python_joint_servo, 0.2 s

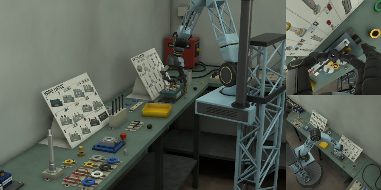R joints 24 23 -3 120 21 30 80, 601 -227 103, 20 7 -98, -54 -82 -17, 30, tips 0 -28 158, 30 95 176, 0 26 160, -30 95 176. Torso joints 480. Base. Camera -812 2098 809, 55 -78 -28, -82 -57 -1
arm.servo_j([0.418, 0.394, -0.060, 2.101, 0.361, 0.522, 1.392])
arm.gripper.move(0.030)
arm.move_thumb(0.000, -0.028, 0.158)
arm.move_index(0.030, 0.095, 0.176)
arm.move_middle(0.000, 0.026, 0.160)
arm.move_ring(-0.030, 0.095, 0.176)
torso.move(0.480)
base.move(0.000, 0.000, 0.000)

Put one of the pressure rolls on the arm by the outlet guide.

arm.servo_j([0.424, 0.406, -0.055, 2.099, 0.369, 0.518, 1.383])
arm.gripper.move(0.015)
arm.move_thumb(0.000, -0.019, 0.154)
arm.move_middle(0.000, 0.013, 0.156)
